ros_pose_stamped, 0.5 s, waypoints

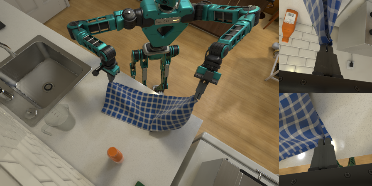R 348 -379 121, 4 -4 -100, -72 -69 0, 2. L 610 -9 293, 65 -46 -60, 57 82 0, 2. Camera 865 -345 933, -44 12 -89, 19 98 4
right_pose: {position: {x: 0.3475, y: -0.3786, z: 0.1213}, orientation: {x: 0.919, y: -0.393, z: 0.024, w: 0.009}}
right_gripper: {position: 0.0016}
left_pose: {position: {x: 0.6103, y: -0.0093, z: 0.2932}, orientation: {x: 0.269, y: 0.854, z: -0.134, w: 0.425}}
left_gripper: {position: 0.0021}

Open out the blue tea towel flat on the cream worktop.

right_pose: {position: {x: 0.3154, y: -0.4988, z: 0.2775}, orientation: {x: 0.904, y: -0.371, z: 0.198, w: 0.082}}
right_gripper: {position: 0.0000}
left_pose: {position: {x: 0.6093, y: -0.0017, z: 0.3748}, orientation: {x: 0.261, y: 0.814, z: -0.160, w: 0.494}}
left_gripper: {position: 0.0045}
